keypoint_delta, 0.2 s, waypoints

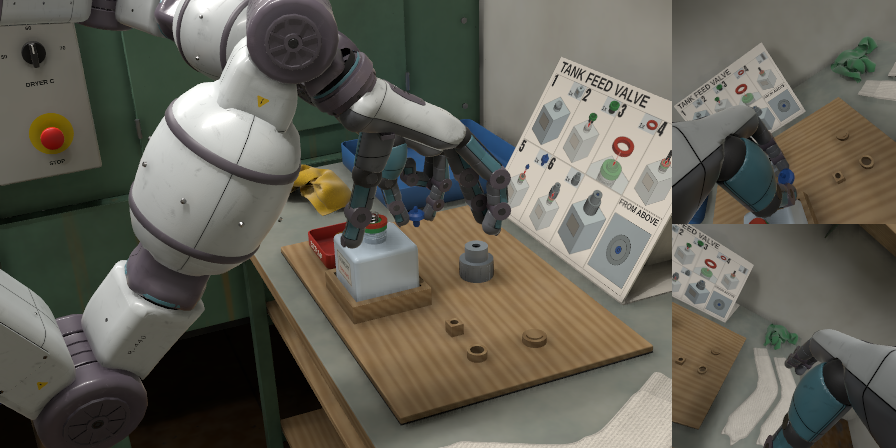R 57 408 855, 1 100 0, 98 -1 18, 119, tips 21 -13 152, 30 130 154, 6 130 155. L 75 544 1181, 0 100 -1, -94 0 -33, 9, tips 21 -36 153, 24 -76 155, 9 -56 79. Base. Camera 732, -3 43 90, 100 7 0

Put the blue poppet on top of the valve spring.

R500500500500500500500499500 L474493531507500502490500496t500491498i501509498m500501501 B500500500
